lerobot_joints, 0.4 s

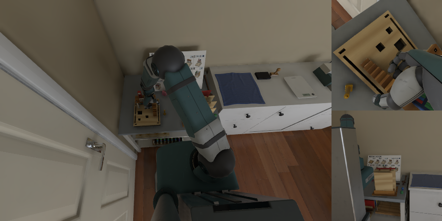R joints -30 52 99 26 -65, 489 215 851, 9 -58 -81, -4 81 -58, 41, tips 15 20 124, 23 75 100, 5 77 104. Torso joints 718. Base. Head -3 61. Camera 5 169 1651, 48 -3 -88, -6 -100 0
{"j1.pos": -29.6, "j2.pos": 52.2, "j3.pos": 99.0, "j4.pos": 25.7, "j5.pos": -65.3, "grip.pos": 42, "thumb_x.pos": 15.2, "thumb_y.pos": 20.1, "thumb_z.pos": 124.3, "index_x.pos": 23.4, "index_y.pos": 74.8, "index_z.pos": 99.5, "middle_x.pos": 4.6, "middle_y.pos": 76.6, "middle_z.pos": 104.3, "t1.pos": 718.0, "forward.pos": 0.0, "left.pos": 0.0, "turn_left.pos": 0.0, "pan.pos": -3.4, "tilt.pos": 61.4}

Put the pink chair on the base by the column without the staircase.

{"j1.pos": -30.0, "j2.pos": 51.2, "j3.pos": 99.5, "j4.pos": 26.2, "j5.pos": -64.9, "grip.pos": 42, "thumb_x.pos": 14.7, "thumb_y.pos": 19.8, "thumb_z.pos": 124.8, "index_x.pos": 23.4, "index_y.pos": 75.1, "index_z.pos": 99.5, "middle_x.pos": 4.6, "middle_y.pos": 76.2, "middle_z.pos": 104.3, "t1.pos": 718.1, "forward.pos": 0.0, "left.pos": 0.0, "turn_left.pos": 0.0, "pan.pos": -3.3, "tilt.pos": 61.4}
